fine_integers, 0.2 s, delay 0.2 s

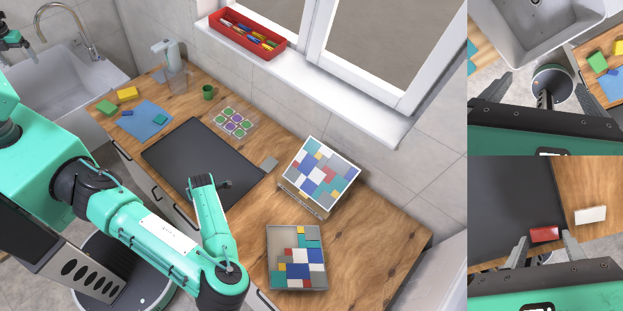R 287 -412 34, 0 0 -100, -38 -92 0, 58. L 348 507 303, 0 0 -100, 59 -80 0, 110. Base. Camera -38 -731 1065, 48 29 -83, 52 -85 0
28696,-41205,3433,-30814,6117,42,5844,34811,50656,30335,29839,9820,-52,11000,0,0,0

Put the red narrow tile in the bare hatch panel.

28892,-41049,2940,-30792,6246,57,5844,34821,50682,30321,29831,9819,-59,11000,1,9,0
